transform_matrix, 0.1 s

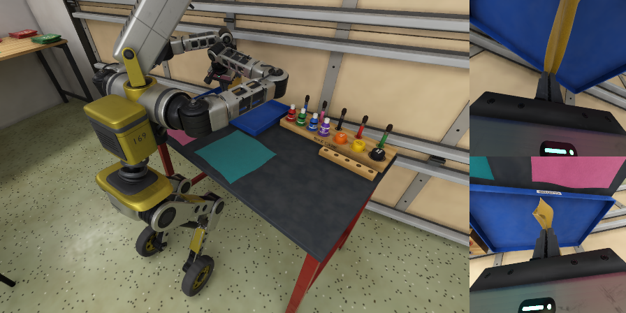R 453 -9 161, 35 15 -92, -19 98 9, 2. L 629 34 161, 31 -11 -94, -19 96 -18, 2. Base. Camera -355 -653 648, 60 45 -66, 58 -82 -3
right matrix: -0.917 -0.186 0.352 0.453 -0.140 0.978 0.152 -0.009 -0.372 0.090 -0.924 0.161; gripper: 0.002
left matrix: -0.932 -0.192 0.309 0.629 -0.237 0.965 -0.114 0.034 -0.276 -0.179 -0.944 0.161; gripper: 0.002
base: 0.000 0.000 0.000

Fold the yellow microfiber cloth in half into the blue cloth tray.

right matrix: -0.917 -0.073 0.392 0.466 -0.006 0.986 0.169 0.006 -0.399 0.153 -0.904 0.158; gripper: 0.004
left matrix: -0.936 -0.073 0.345 0.644 -0.122 0.985 -0.123 0.028 -0.331 -0.157 -0.930 0.157; gripper: 0.004
